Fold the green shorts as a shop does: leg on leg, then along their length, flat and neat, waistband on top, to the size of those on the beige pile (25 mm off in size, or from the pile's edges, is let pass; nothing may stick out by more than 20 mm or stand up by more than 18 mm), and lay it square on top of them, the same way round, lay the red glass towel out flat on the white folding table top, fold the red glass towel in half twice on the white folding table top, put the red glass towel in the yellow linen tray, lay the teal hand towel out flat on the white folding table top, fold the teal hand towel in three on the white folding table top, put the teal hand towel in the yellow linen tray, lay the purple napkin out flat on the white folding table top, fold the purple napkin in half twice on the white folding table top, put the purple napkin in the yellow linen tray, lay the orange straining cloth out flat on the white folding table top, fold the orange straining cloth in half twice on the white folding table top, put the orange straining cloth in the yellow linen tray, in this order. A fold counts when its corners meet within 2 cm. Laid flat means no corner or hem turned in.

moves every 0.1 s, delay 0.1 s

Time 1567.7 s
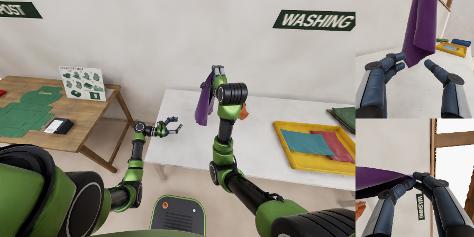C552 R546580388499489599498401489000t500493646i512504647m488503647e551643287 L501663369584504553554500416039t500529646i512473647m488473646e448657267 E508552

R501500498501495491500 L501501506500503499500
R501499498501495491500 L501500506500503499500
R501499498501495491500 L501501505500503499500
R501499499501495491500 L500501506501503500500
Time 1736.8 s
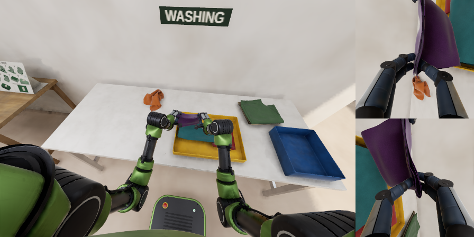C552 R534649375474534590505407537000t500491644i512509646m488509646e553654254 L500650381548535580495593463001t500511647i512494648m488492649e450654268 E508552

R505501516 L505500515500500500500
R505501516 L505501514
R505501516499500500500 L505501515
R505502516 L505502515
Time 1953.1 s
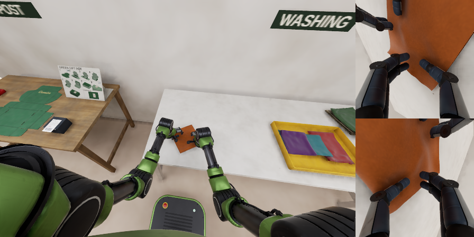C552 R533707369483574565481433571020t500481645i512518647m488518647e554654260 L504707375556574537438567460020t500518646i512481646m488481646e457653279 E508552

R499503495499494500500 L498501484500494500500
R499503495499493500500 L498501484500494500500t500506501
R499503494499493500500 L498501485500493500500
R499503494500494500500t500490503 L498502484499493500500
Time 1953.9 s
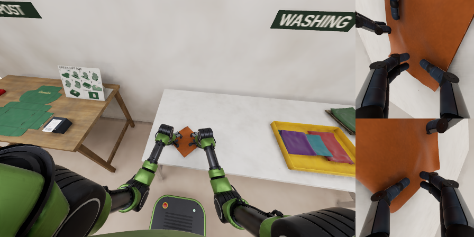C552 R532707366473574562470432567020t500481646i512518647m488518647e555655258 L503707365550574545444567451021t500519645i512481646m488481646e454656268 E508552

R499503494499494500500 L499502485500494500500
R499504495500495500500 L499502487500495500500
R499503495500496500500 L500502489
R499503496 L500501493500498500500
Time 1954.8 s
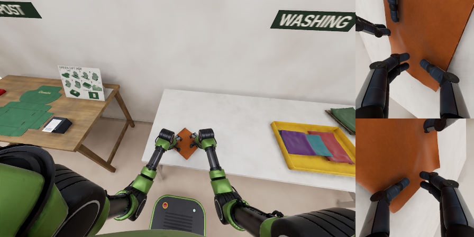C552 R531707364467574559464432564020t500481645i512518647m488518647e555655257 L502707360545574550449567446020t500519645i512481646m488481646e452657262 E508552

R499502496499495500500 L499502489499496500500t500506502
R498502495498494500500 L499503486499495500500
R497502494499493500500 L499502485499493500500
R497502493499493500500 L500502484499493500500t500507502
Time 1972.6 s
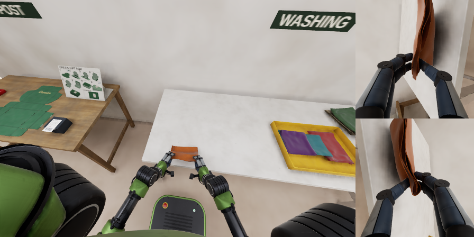C552 R530686320474536590506408538001t500488647i512506648m488507648e572645195 L493686326549536579494592461002t500510647i512490648m488491648e426644211 E508552

R502483515 L502483515501500500500
R502484516501500499500 L502484515
R503485516 L502484516
R502485517 L503485517501500499500
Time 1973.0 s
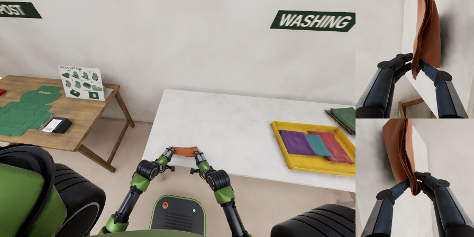C552 R530681326474535590506408538001t500488647i512506648m488507648e569648198 L493680331549536580494592462002t500510647i512490648m488491648e430646214 E508552

R502485517 L503486517
R502485517 L502486517
R503486517 L502485517
R503486517501500500500 L502485517
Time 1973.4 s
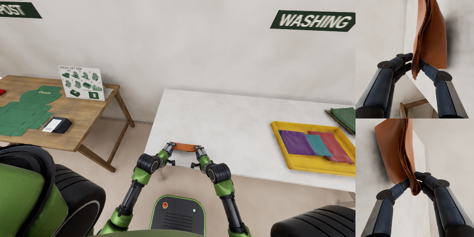C552 R531675332475535590505407537001t500488647i512506648m488507648e566650204 L494675337549535580495593463002t500510647i512490648m488491648e434649219 E508552

R503486517 L502486517
R503486518 L502486517
R502487518 L503487518
R503488518 L503488518
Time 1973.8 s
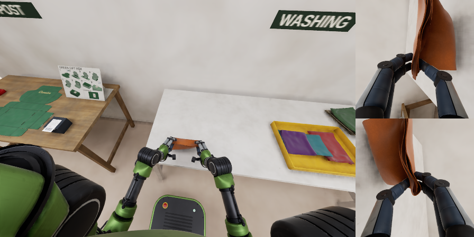C552 R532670338475534590505407537001t500488647i512506648m488507648e563653210 L495670343549535580495593463002t500510647i512490648m488491648e438652225 E508552

R503488518 L502488518
R503488518 L502487518
R502488518 L502488518
R502487518 L503488518
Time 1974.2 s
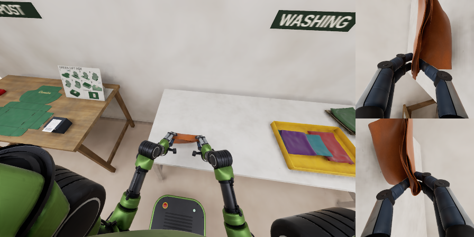C552 R533667344475534590505407537001t500488647i512506648m488507648e561655217 L496666349549535580495593463002t500510647i512490648m488491648e441654232 E508552

R502487518 L503488519
R503487518 L503488518
R503488518 L503487518
R503488518 L502487518
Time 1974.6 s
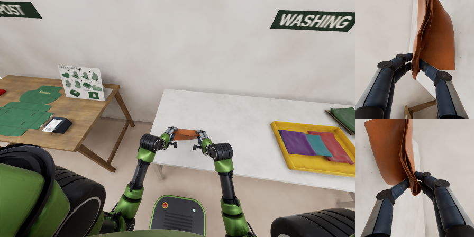C552 R534662351475534590505407537001t500488647i512506648m488507648e559656225 L497662356549535580495593463002t500510647i512490648m488491648e444656240 E508552

R502488518 L502487518
R502488518 L502488518
R503488518 L502488518
R503488518 L502488518
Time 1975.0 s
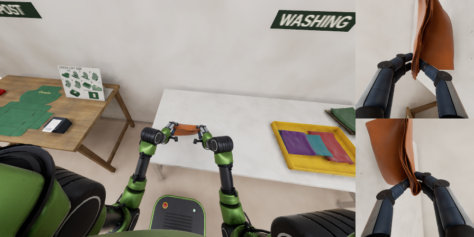C552 R535658358475534590505407537001t500488647i512506648m488507648e558657234 L498658363549535580495593463002t500510647i512490648m488491648e447657248 E508552

R503488518 L503488518
R503487518 L503489518
R503488518 L503489518
R503489518 L502488518
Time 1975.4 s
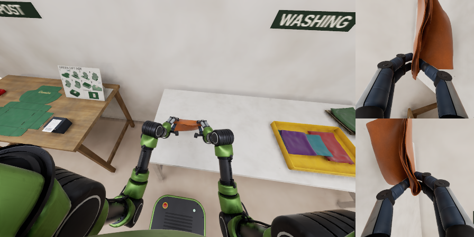C552 R536654364475534590505407537001t500488647i512506648m488507648e557657242 L499654369549535580495593463002t500510647i512490648m488491648e449657256 E508552

R502489518 L503488518
R502490515 L502490515
R501493511 L502492512
R501495506
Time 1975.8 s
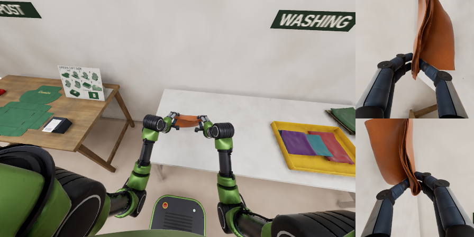C552 R537651370475534590505407537001t500488647i512506648m488507648e557656250 L500651376549535580495593463002t500510647i512490648m488491648e452656264 E508552

L500497502
hold
hold
L500499499
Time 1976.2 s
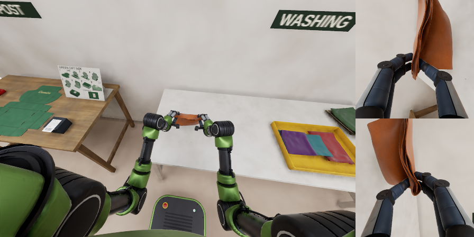C552 R537650372475534590505407537001t500488647i512506648m488507648e557656252 L500650377549535580495593463002t500510647i512490648m488491648e452656266 E508552

hold
hold
hold
R500499498 L500498498
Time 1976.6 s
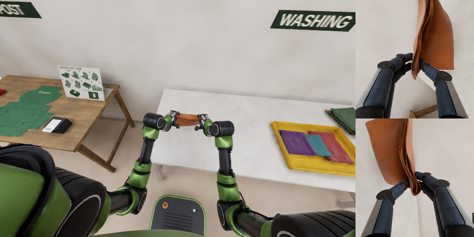C552 R537650372475534590505407537001t500488647i512506648m488507648e557656252 L500650377549535580495593463002t500510647i512490648m488491648e452656266 E508552

hold
hold
hold
hold
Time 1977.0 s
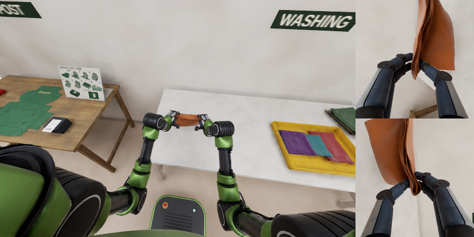C552 R537650371475534590505407537001t500488647i512506648m488507648e557656252 L500650377549535580495593463002t500510647i512490648m488491648e452656266 E508552

hold
hold
hold
hold
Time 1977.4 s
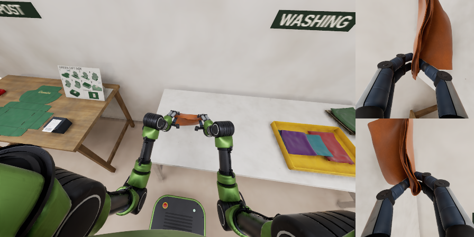C552 R537650371475534590505407537001t500488647i512506648m488507648e557656252 L500650377549535580495593463002t500510647i512490648m488491648e452656266 E508552

hold
hold
hold
hold
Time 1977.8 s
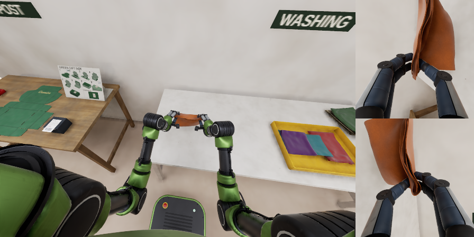C552 R537650371475534590505407537001t500488647i512506648m488507648e557656252 L500650377549535580495593463002t500510647i512490648m488491648e452656266 E508552

hold
hold
hold
hold
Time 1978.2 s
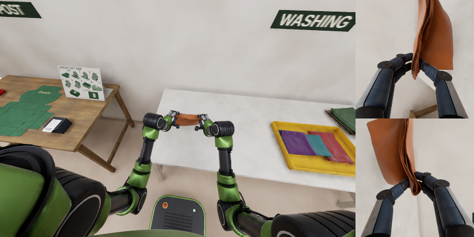C552 R537650371475534590505407537001t500488647i512506648m488507648e557656252 L500650377549535580495593463002t500510647i512490648m488491648e452656266 E508552

hold
hold
hold
hold
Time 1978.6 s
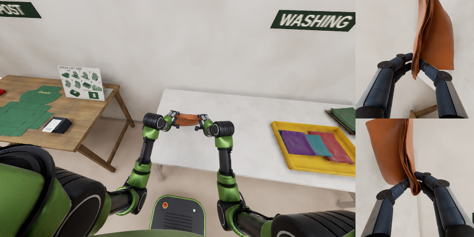C552 R537650371475534590505407537001t500488647i512506648m488507648e557656252 L500650377549535580495593463002t500510647i512490648m488491648e452656266 E508552

hold
hold
hold
hold
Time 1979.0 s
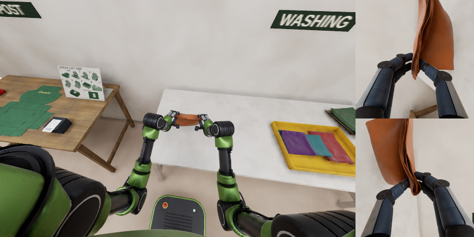C552 R537650371475534590505407537001t500488647i512506648m488507648e557656252 L500650377549535580495593463002t500510647i512490648m488491648e452656266 E508552

hold
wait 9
B500498500
B500494500
B500489500
